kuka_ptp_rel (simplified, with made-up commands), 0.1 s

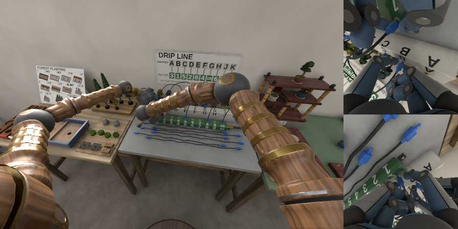R joints -11 98 -124 82 52 -68 108, 784 226 59, 73 -3 -68, 68 8 72, 0, tips 0 33 125, 23 0 179, 0 -27 67, -22 0 179. L joints 55 79 -95 85 96 -39 -22, 885 248 91, 50 -53 -68, -49 47 -73, 0, tips 0 -33 125, 22 0 179, 0 27 67, -23 0 179. Torso joints 231. Base. Camera 120 17 701, 72 11 -68, 16 -99 0

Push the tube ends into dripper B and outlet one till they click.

R: PTP_REL {A1 0.25, A2 0.20, A3 0.16, A4 0.28, A5 0.07, A6 0.09, A7 0.04}
L: PTP_REL {A1 -0.04, A2 0.52, A3 -0.32, A4 0.06, A5 0.51, A6 0.29, A7 0.04}
L: GRIP(0.2)
SET_torso({t1 -1.3})
